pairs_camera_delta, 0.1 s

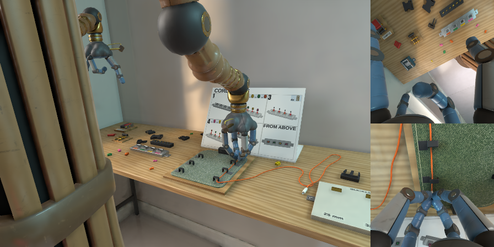R 214 126 915, 8 96 27, -13 -26 96, 6, tips 0 -13 177, 12 0 176, 0 13 176, -12 -1 176. L -393 -201 1106, 8 96 27, 93 2 -36, 195, tips 0 110 179, 144 0 159, 0 -110 179, 26 0 114. Base. Camera 419, -8 -96 -27

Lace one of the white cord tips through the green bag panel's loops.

R: position x=+2 y=-1 z=+4 rotation rx=-0.1 ry=-1.0 rz=-0.3 grip=-6 thumb thumb_x=+0 thumb_y=+2 thumb_z=-2 index index_x=-3 index_y=+0 index_z=-2 middle middle_x=+0 middle_y=-3 middle_z=-1 ring ring_x=+3 ring_y=+1 ring_z=-1 | L: position x=+0 y=+0 z=+0 rotation rx=+0.0 ry=+0.0 rz=+0.0 thumb thumb_x=+0 thumb_y=+0 thumb_z=+0 index index_x=+2 index_y=+0 index_z=-1 ring ring_x=+0 ring_y=+0 ring_z=+0 | base forward=+0 left=+0 turn_left=+0.0
